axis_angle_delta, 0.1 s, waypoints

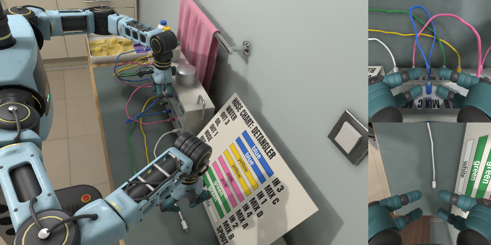R 417 -384 910, 0 0 -100, 100 0 0, 24, tips 19 -20 109, 19 20 109, -19 20 109, -19 -20 109. L 489 57 920, 0 0 -100, 3 100 0, 23, tips 19 20 109, 19 -19 109, -19 -20 109, -19 20 110. Base. Camera 224 -723 1590, 31 65 -69, 93 -34 10

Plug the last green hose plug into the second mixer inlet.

right position: 0.0 0.0 0.0; rotation: 0.17 0.40 -0.90 0.7; gripper: 2.5; thumb: 0.0 0.0 0.0; index: 0.0 0.1 -0.1; middle: 0.0 0.0 0.0; ring: 0.0 -0.1 -0.1
left position: -0.8 -0.8 1.0; rotation: 0.02 0.01 -1.00 3.9; gripper: 2.3; thumb: 0.0 0.0 0.0; index: 0.0 0.0 0.0; middle: 0.0 0.0 0.0; ring: 0.0 0.0 0.0
base: 0.0 0.0 0.0
